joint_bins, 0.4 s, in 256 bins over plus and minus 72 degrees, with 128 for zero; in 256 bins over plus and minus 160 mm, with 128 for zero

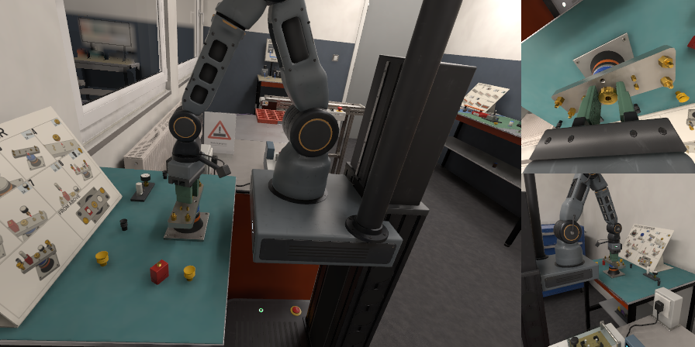R joints -3 16 141 0 22 -162, 344 14 102, 0 0 -100, 26 97 0, 28. Torso joints 552. Base. Camera 233 634 480, -10 -89 -44, -99 6 10

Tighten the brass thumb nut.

128 128 128 127 128 128 0 128 128 128 128
